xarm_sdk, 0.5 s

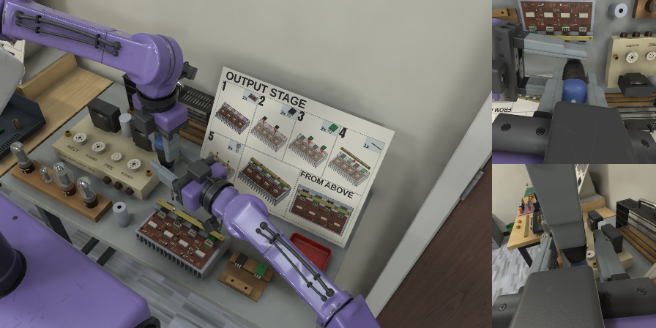R 412 71 1044, 14 99 -6, 99 -14 0, 50. L 412 72 1075, 0 0 -100, 14 99 0, 29. Base. Camera 10 -355 1709, 55 33 -76, 56 -83 4
right.set_servo_cartesian([411.9, 70.7, 1043.9, 178.1, -86.4, 83.7])
right.set_gripper_position(449)
left.set_servo_cartesian([412.1, 72.1, 1074.7, 179.8, -0.3, 171.7])
left.set_gripper_position(259)
base.move(0.0, 0.0, 0.0)

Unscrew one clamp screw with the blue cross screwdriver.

right.set_servo_cartesian([404.1, 2.1, 1044.9, 179.1, -83.7, 82.9])
left.set_servo_cartesian([412.4, 72.6, 1074.8, 180.1, -0.3, 169.9])
left.set_gripper_position(0)
base.move(0.1, 0.0, 0.0)
